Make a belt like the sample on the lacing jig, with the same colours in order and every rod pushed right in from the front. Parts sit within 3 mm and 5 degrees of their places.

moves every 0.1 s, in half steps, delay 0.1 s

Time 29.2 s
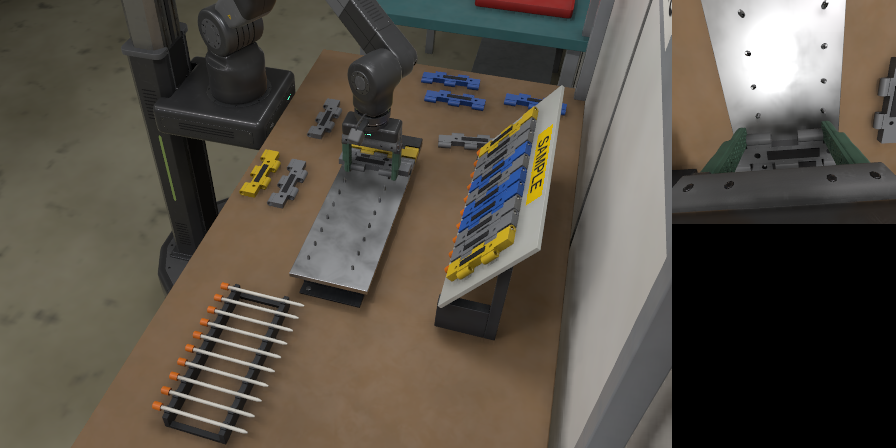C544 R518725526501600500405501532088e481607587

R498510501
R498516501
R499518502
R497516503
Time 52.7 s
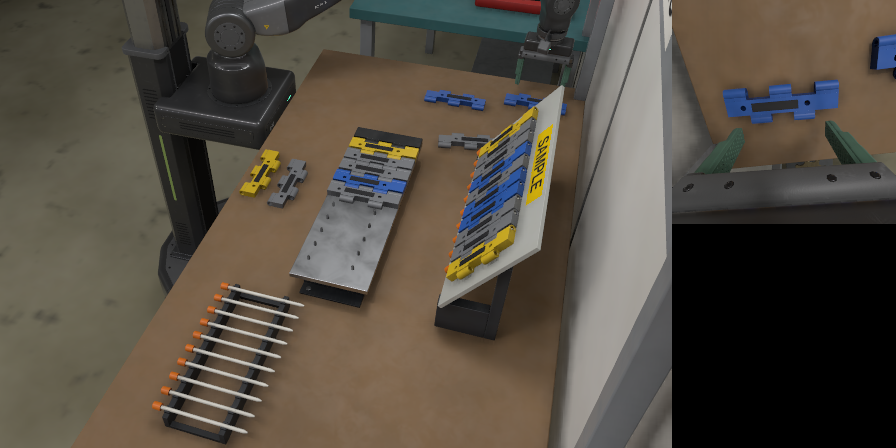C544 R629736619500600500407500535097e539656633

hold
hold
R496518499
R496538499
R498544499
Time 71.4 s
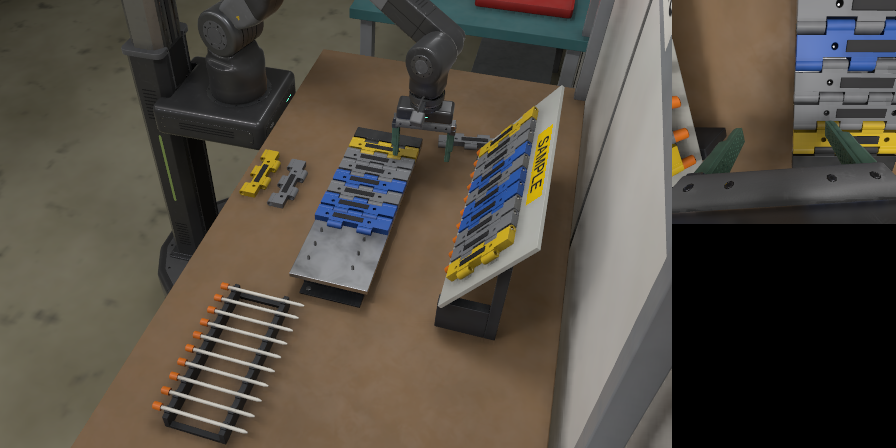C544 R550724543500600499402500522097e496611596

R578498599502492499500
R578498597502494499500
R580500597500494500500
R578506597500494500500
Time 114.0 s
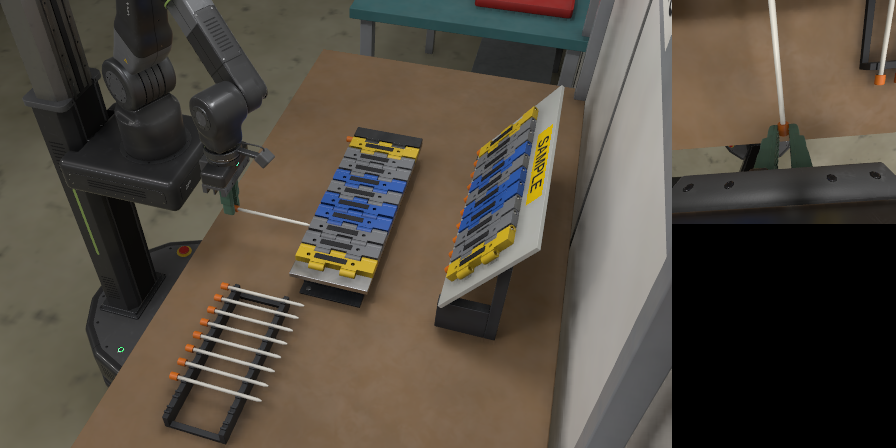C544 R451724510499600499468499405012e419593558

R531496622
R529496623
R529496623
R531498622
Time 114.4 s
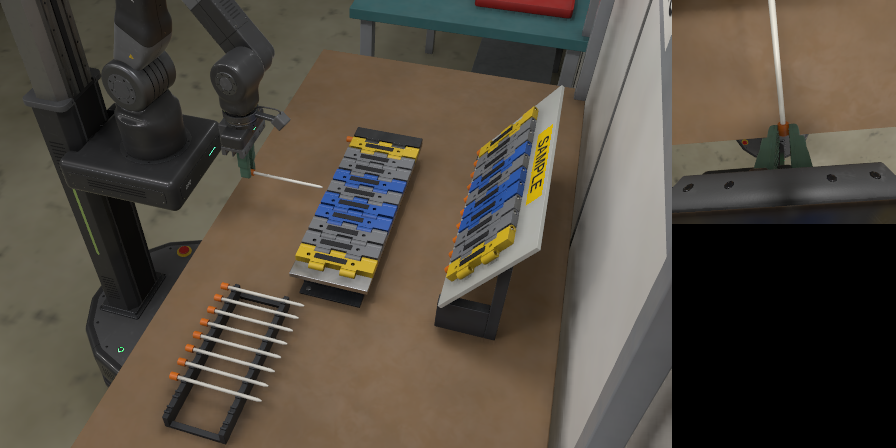C544 R457724536499600499468499405012e414590570

R532500620
R532510613
R534520603
R527532571
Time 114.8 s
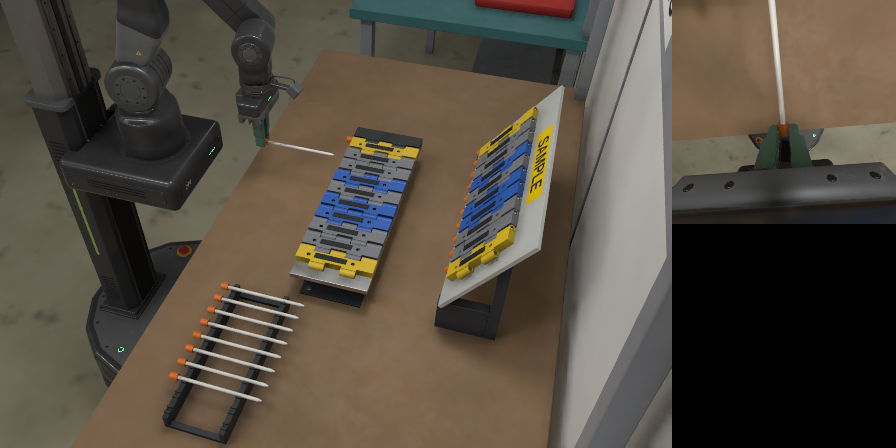C544 R462725557499600499468499405012e415590577

R520536538
R512524515
R505508505
hold
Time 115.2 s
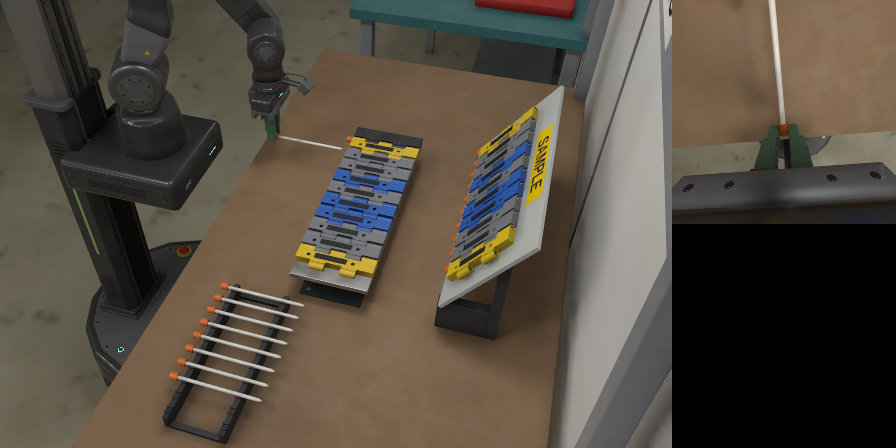C544 R466731565499600500468500405012e422592579

hold
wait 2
R499500498
hold
R499500498
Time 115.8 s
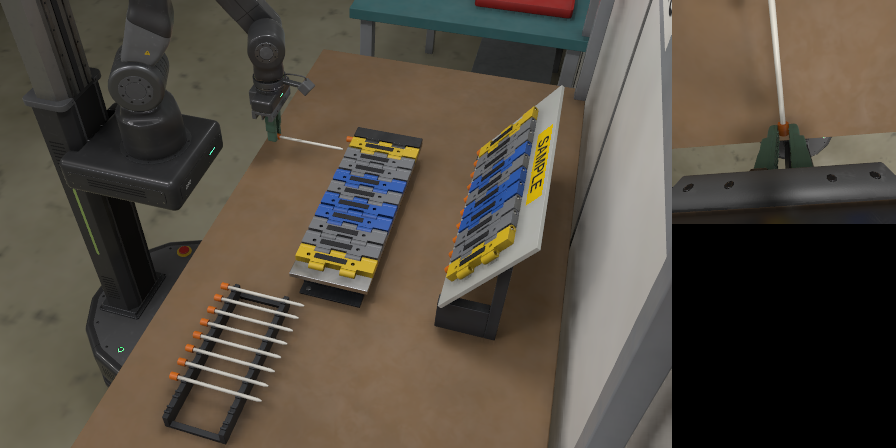C544 R466731565499600500468500405012e422592579

hold
hold
R506500498499500498500
R514500496
R521500492
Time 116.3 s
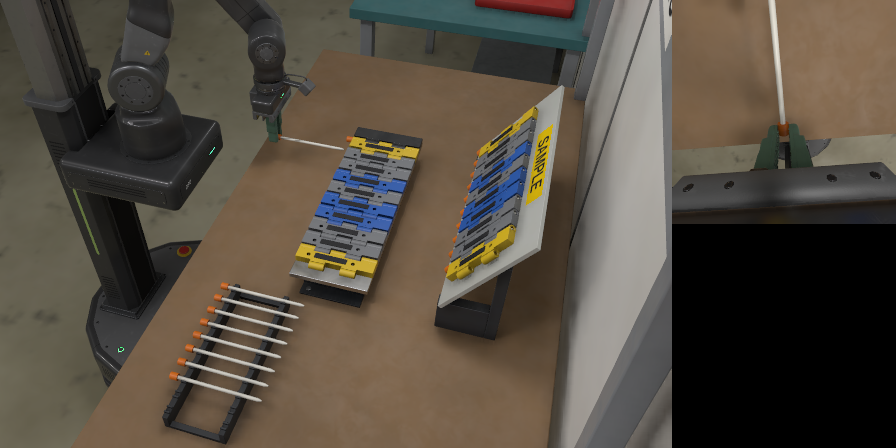C544 R468731564500600500468500405012e423592579

R527500491
R538500486
R553498482
R568498476
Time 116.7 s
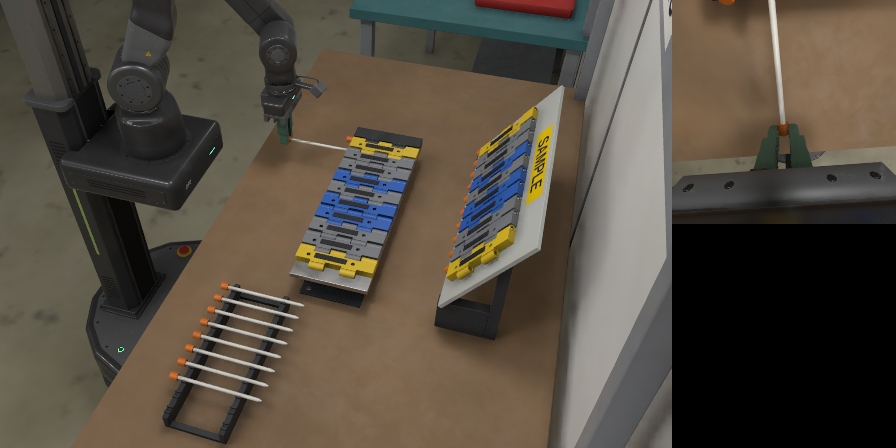C544 R476731562500600500468500405012e429594578

R578500473
R579500471
R578500473
R574500474
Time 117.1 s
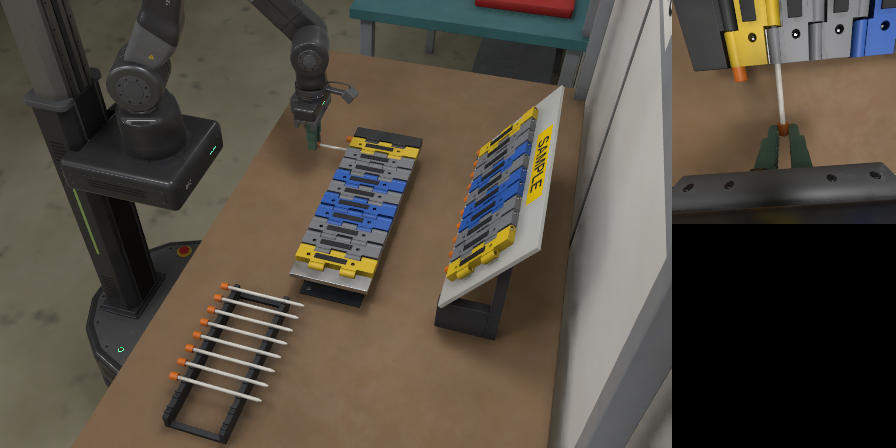C544 R494731555500600500468500405012e440598575

R567500478
R547498483
R530498490
R513498494
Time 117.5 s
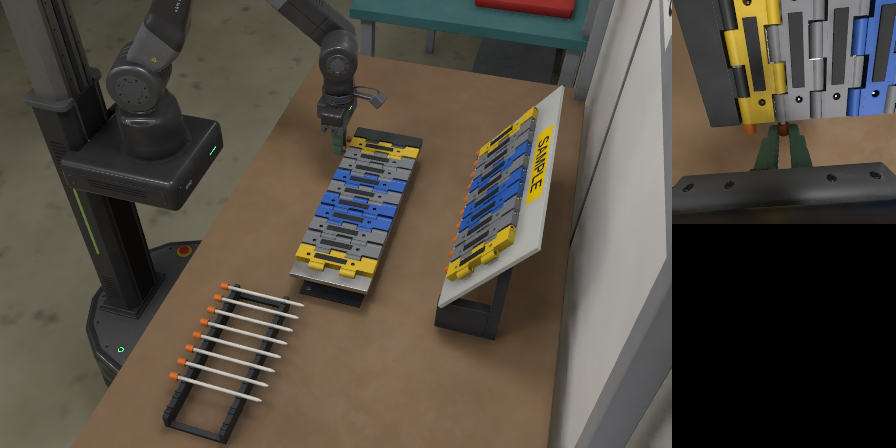C544 R504731552500600500468500405012e447602573

hold
hold
R502498499499500498515
R502498499499500498507
hold
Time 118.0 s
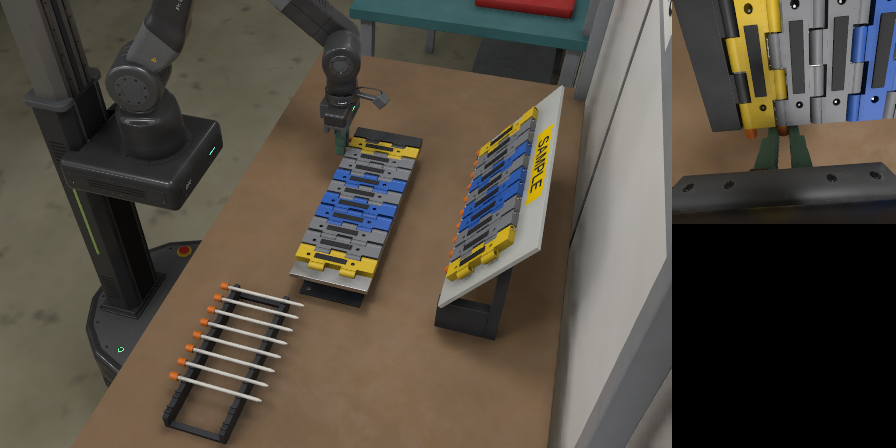C544 R504731552500600500468500405022e447602573

hold
hold
hold
R488484501
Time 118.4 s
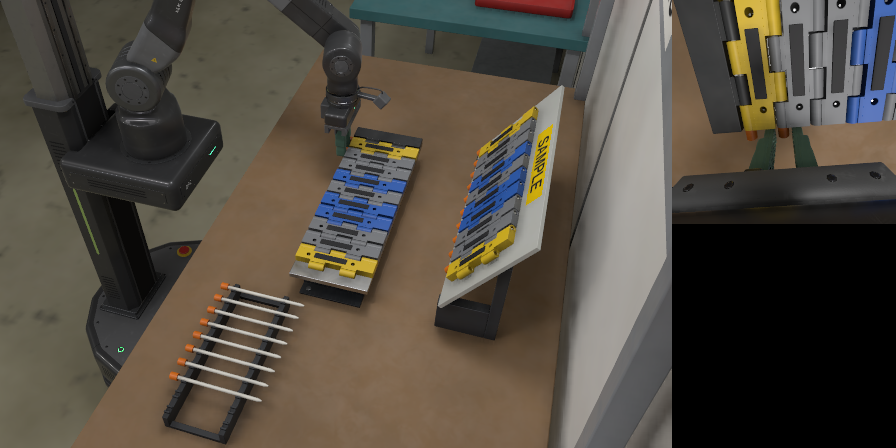C544 R504731552500600500468500405019e447602573

R469460502
R451448488
R440452462
R439470427
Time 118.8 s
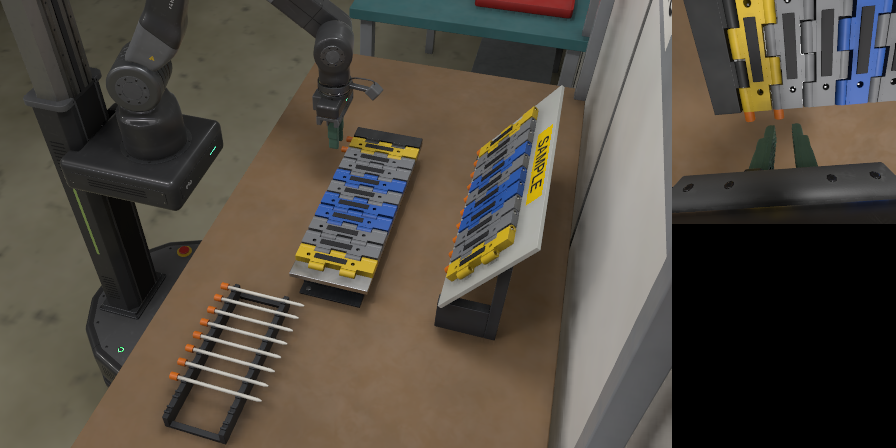C544 R496722549501600500468500405019e436596572

R438492401
R440506385
R441510381
R441508381
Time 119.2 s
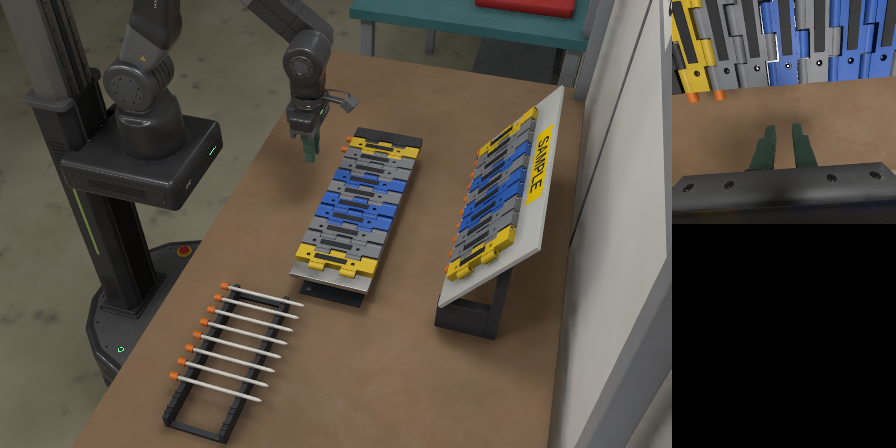C544 R483722526501600501468501405019e431596563

R439508382
R439508382
R441508381
R441510381
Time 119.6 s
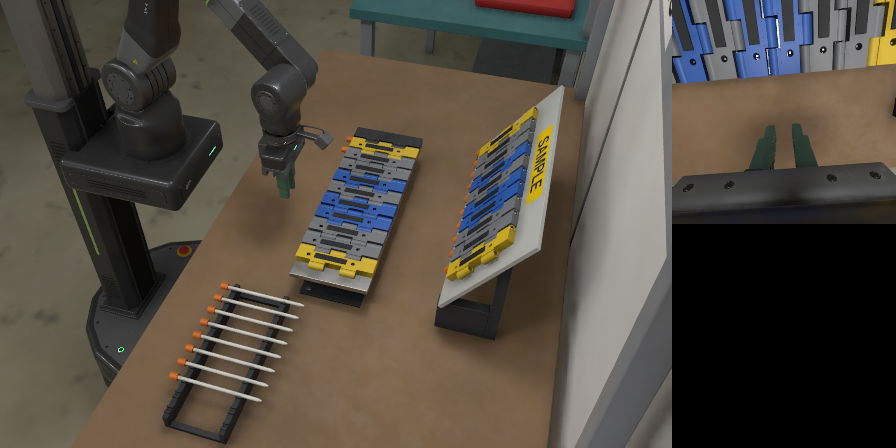C544 R472723504501600501468501405019e430598550

R441510381
R441508381
R441508381
R441508381
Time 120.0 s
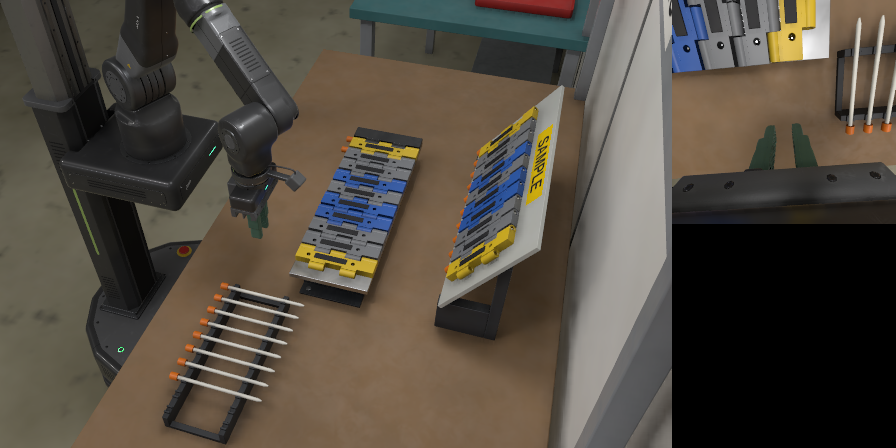C544 R459725475501600501468501405019e429603536

R441508381
R441508381
R440508384
R440508385
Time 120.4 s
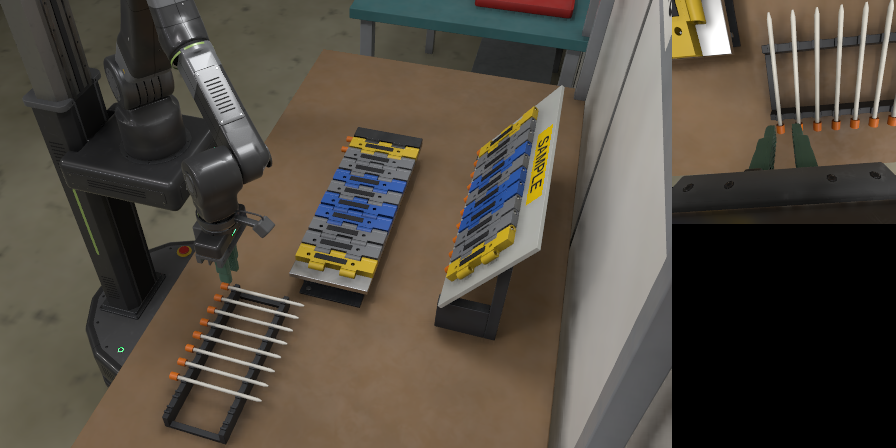C544 R448727453501600501468501405019e426611519

R442508385
R442508385
R443510387
R451516403
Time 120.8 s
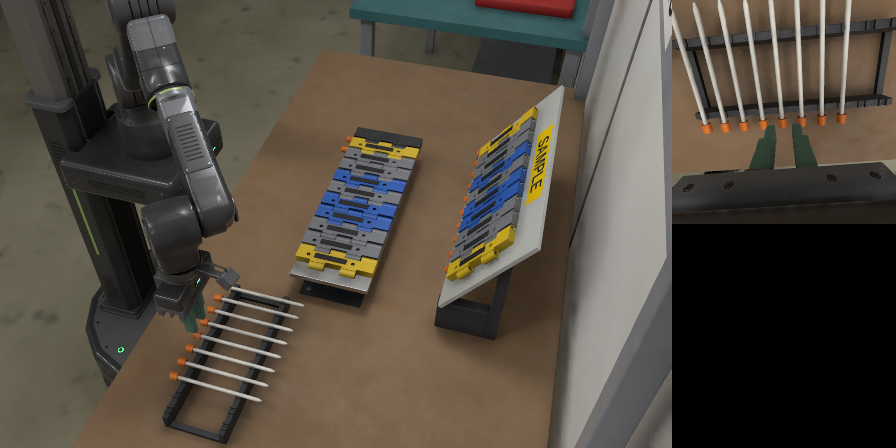C544 R434729425501600501468501405019e422622503

R465524433
R480522464
R491510488
R498502499498500501500
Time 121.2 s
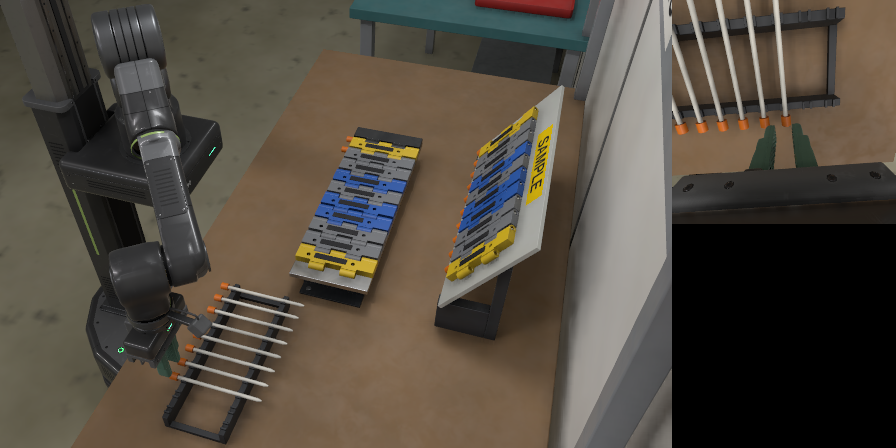C544 R429734415500600501468501405019e420630496

hold
hold
hold
hold
R499496504
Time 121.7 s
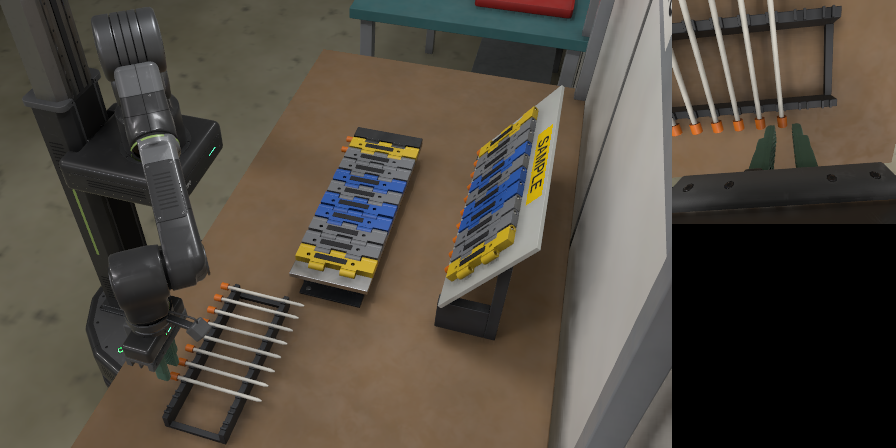C544 R429734415500600500468500405019e420630496

hold
R499496504
hold
hold
R499510502
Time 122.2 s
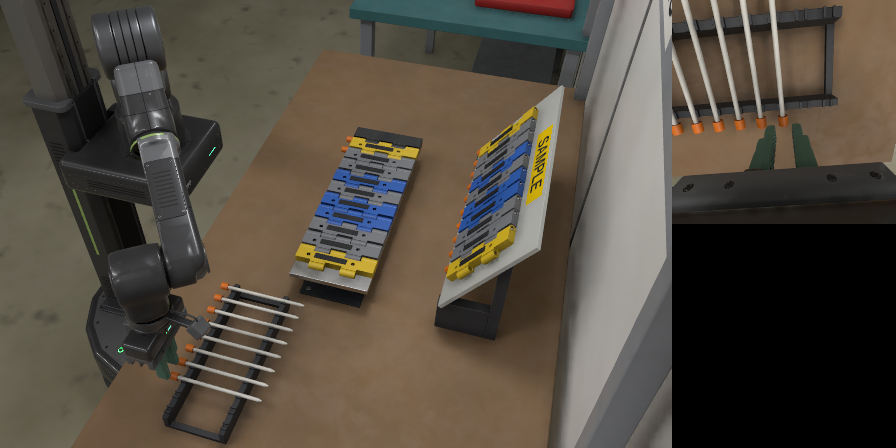C544 R429734415500600500468500405019e420630496

R499522502
R499528502
R501524502
hold
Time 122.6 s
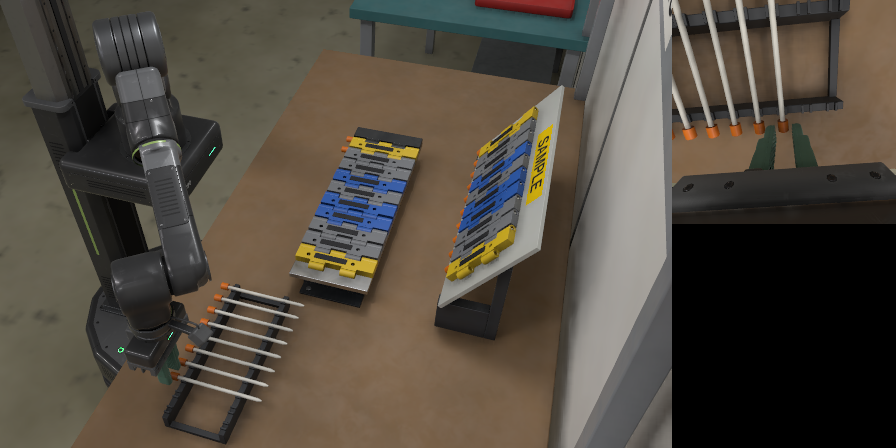C544 R429739415500600500468500405019e421632494

hold
R499498502
R499500502500500500481
hold
hold
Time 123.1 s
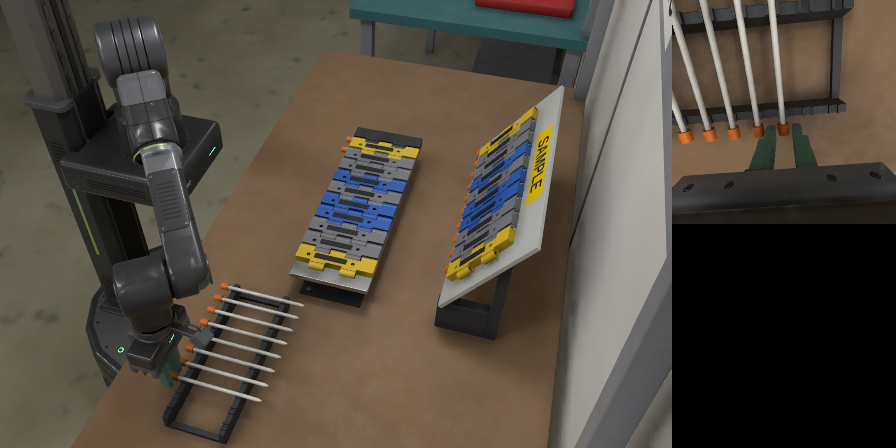C544 R429740415500600500468500405018e421632494

hold
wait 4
R502468514
R506440531
R514434567
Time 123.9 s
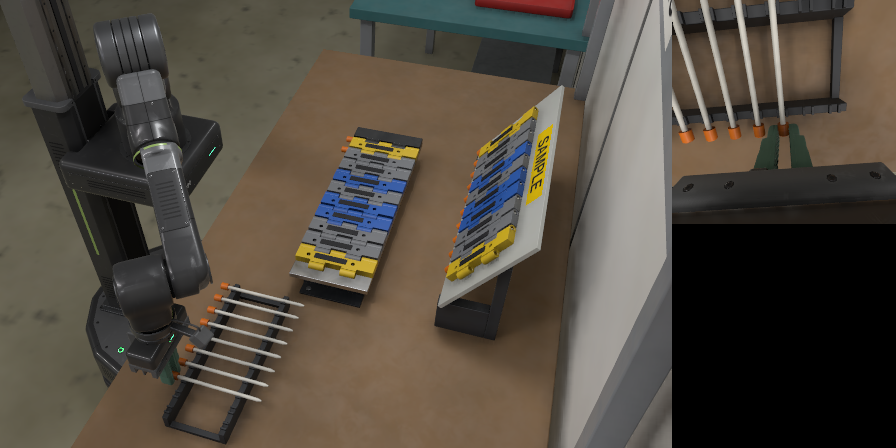C544 R430734418500600500468500405012e421628498

R520448600
R526466621
R528482629
R529494631
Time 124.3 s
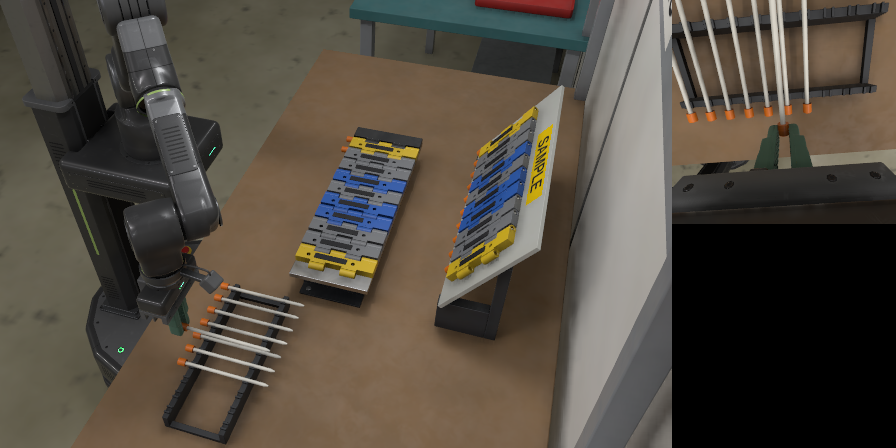C544 R435726441500600499468500405012e421612515

R529496631
R529494631
R529494631
R529494631
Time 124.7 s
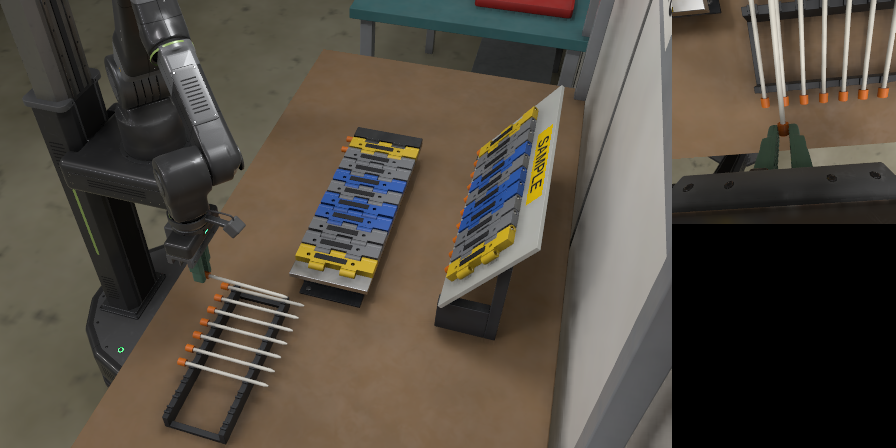C544 R441726465500600500468500405012e422602533

R529496631
R529496631
R529496631
R529494631
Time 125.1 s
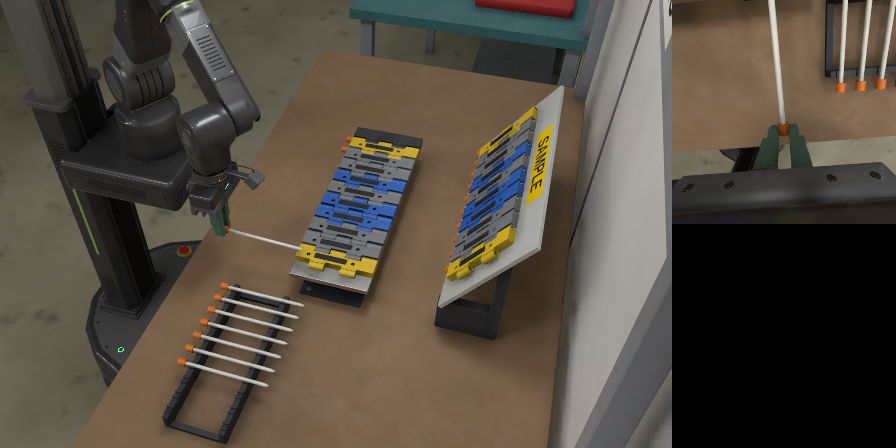C544 R447725493500600499468499405012e420595550

R529494631
R531496631
R531496631
R531496631
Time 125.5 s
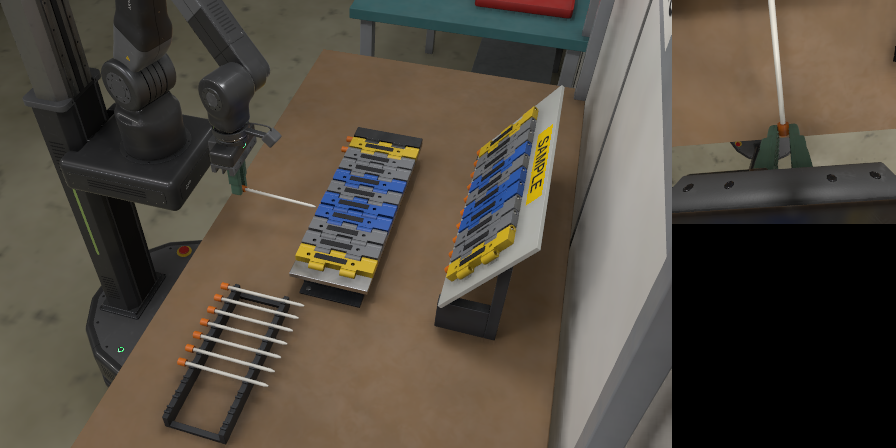C544 R453724524500600499468499405012e416591565

R531498631
R533508624
R534518611
R529532579
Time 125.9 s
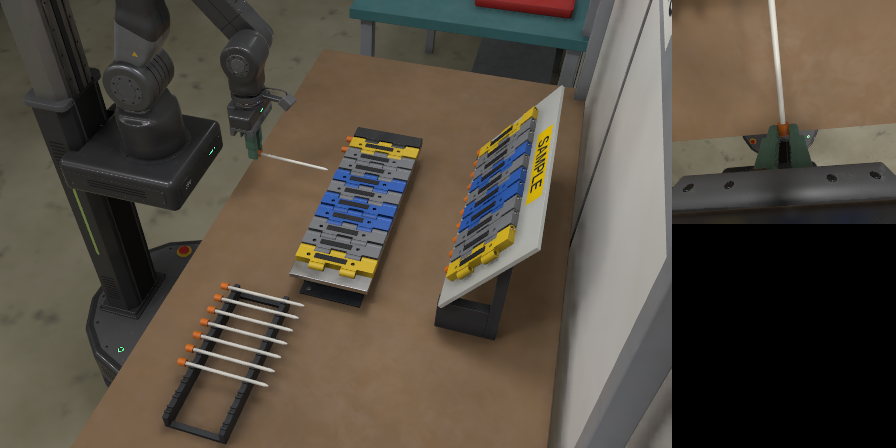C544 R460726550500600499468499405012e414590574

R522538544
R513526517
hold
hold
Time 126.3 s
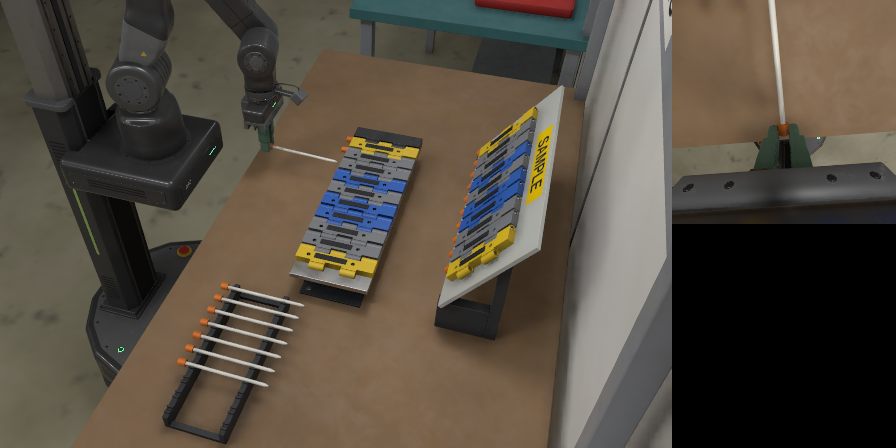C544 R463731556500600500468500405012e422592575

R500500500
R500500500499500498500
R498500501497500495500
R499498502495500491500
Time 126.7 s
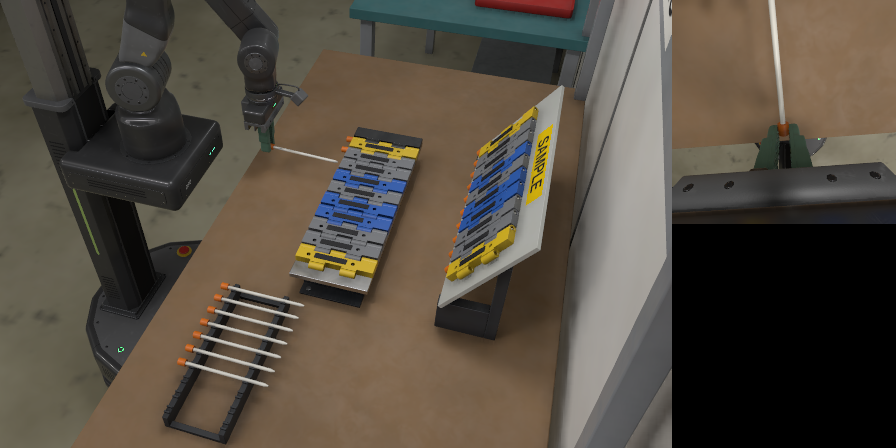C544 R463731556501600500468500405012e421591576

R499498502498500492500
R498498501
hold
hold
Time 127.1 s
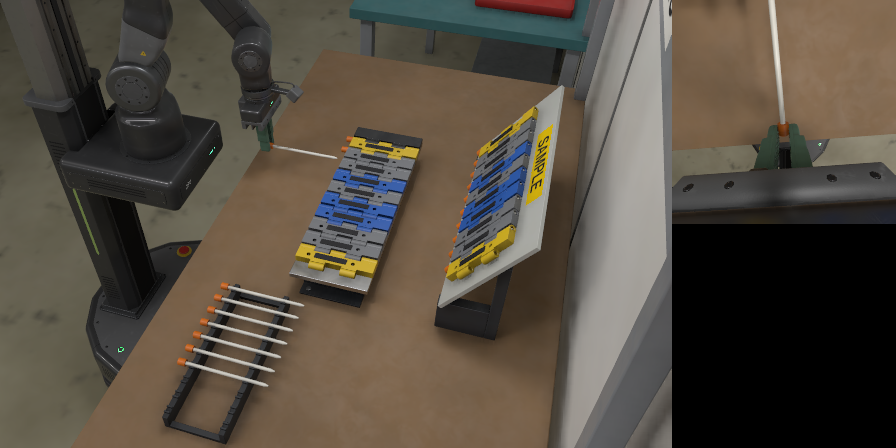C544 R462731557505600498468500405012e419591576

hold
hold
R499502498
R499502496
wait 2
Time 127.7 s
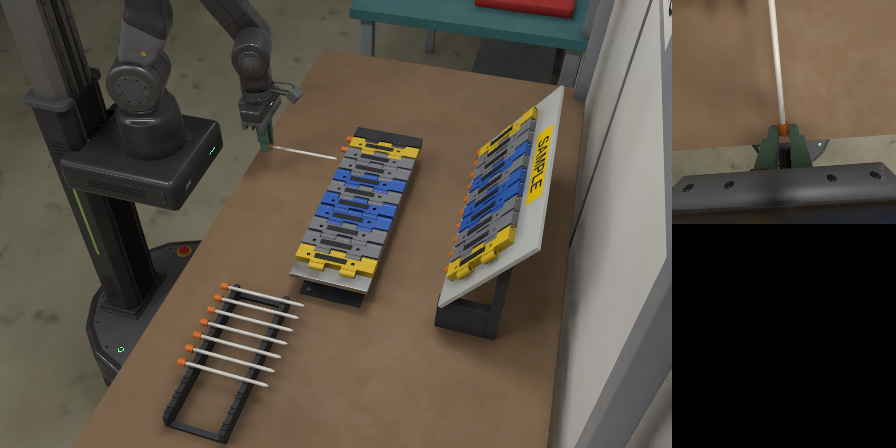C544 R462731556505600498468500405012e420591576

hold
R508500498
R517500495
R523500492
R527500491
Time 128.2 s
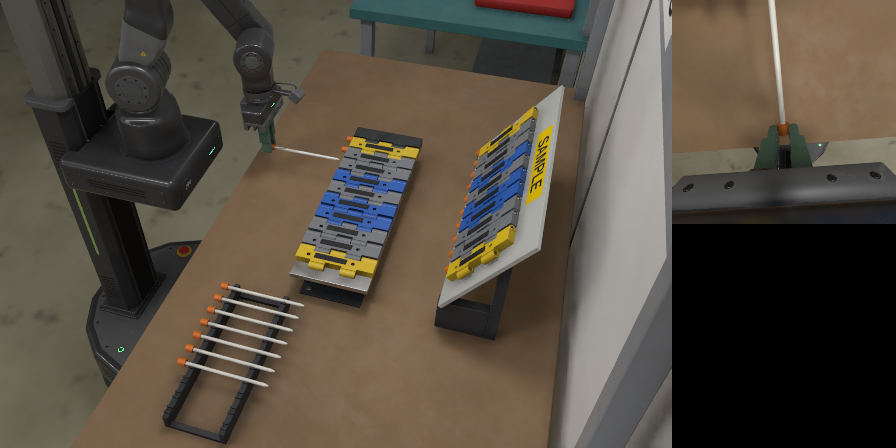C544 R465731555505600498468500405012e422592575

R540500487
R553500482
R568500476
R578498473
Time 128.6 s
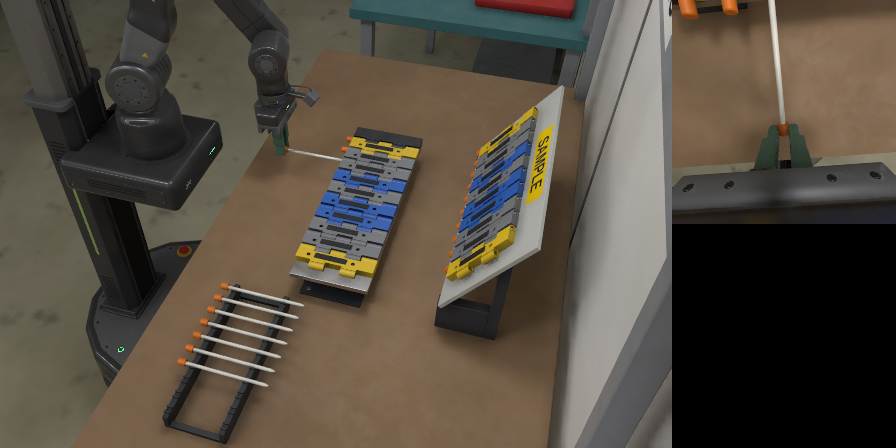C544 R476731551505600498468500405012e430594573

R582498472
R578500473
R572500475
R566498476
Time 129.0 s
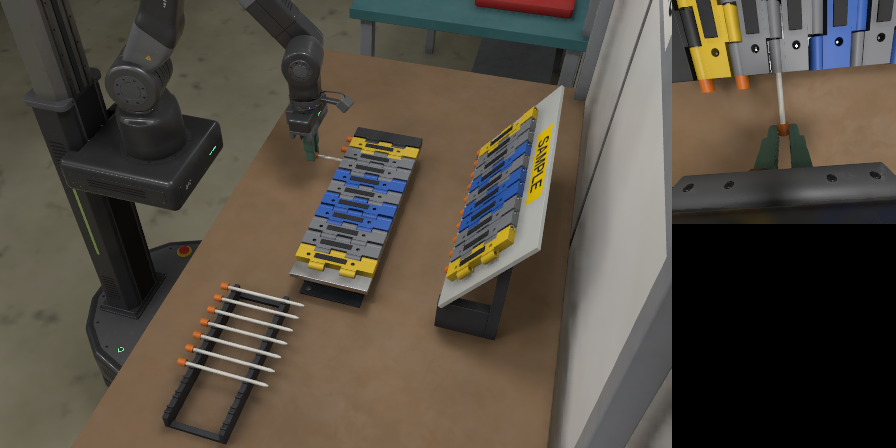C544 R493731546505600498468500405012e440599571

R549498483
R528500490
R511498495
hold
